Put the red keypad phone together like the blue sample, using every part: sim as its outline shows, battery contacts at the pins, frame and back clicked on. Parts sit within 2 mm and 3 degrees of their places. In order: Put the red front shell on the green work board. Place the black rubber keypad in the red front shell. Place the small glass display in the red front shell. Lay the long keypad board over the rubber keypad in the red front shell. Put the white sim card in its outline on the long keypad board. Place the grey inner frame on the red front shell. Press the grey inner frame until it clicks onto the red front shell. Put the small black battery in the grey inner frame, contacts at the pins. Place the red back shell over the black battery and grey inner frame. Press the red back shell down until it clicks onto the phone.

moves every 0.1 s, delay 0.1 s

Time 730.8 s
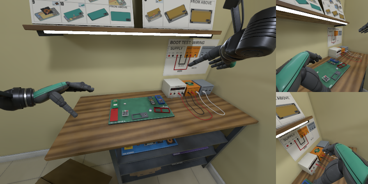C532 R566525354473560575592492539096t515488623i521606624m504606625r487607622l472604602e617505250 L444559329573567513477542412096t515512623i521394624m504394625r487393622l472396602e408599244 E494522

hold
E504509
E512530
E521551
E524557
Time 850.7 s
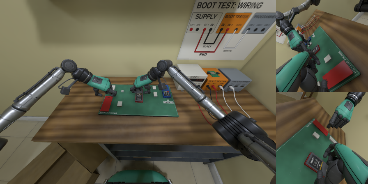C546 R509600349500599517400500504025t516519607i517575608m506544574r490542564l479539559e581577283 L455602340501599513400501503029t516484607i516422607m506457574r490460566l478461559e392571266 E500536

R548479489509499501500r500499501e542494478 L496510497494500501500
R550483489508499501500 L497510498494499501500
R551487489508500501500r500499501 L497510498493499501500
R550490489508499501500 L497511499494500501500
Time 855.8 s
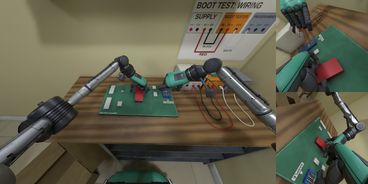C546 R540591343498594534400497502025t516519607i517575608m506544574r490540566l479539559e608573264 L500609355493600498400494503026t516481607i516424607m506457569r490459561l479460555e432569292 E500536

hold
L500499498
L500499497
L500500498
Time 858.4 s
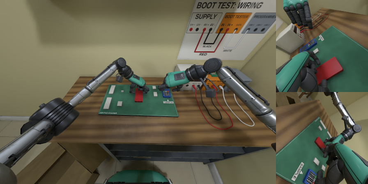C546 R540591343498594534400497502025t516519607i517575608m506544574r490540566l479539559e608573264 L500611355500600494400500504029t516483607i516422608m506457570r491459562l479460556e433570292 E500536

Ll500501502
Lr499500502
Lm500500501l500500501
L498500499501500501500r500500501
L492499498507500504500e484501496
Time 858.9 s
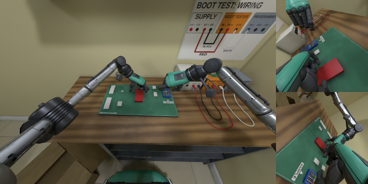C546 R540591343498594534400497502025t516519607i517575608m506544574r490540566l479539559e608573264 L500610355500600494400500504030t516484607i516422608m506457574r490460566l478461559e432570292 E500536

L486498497513499507500
L483499496516499508500
L484500496514499507500
L490504497508499504500
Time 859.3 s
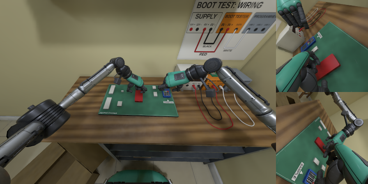C546 R540591343498594534400497502025t516519607i517575608m506544574r490540566l479539559e608573264 L494609355491599512400490502030t516484607i516422608m506457574r490460566l478461559e422571289 E500536

L497506499
L500507500
L500505500
L500505500
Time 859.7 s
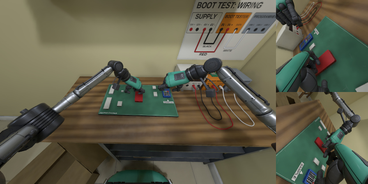C546 R540591343498594534400497502025t516519607i517575608m506544574r490540566l479539559e607573264 L492611355488598516401488501029t516484607i516422607m506457574r490460566l478461559e421572287 E500536

L500506500
hold
L499504500
L498500500i499498502
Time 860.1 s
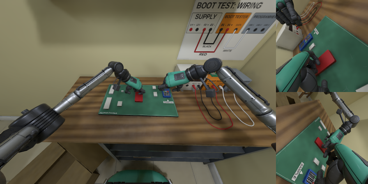C546 R540591343498594534400497502025t516519607i517575608m506544574r490540566l479539559e608573264 L493612355489598516401489501029t516484607i516423606m506457574r490460566l478461559e421573288 E500536

L498496500
L499494500i499498502
L500493500
Li500501500
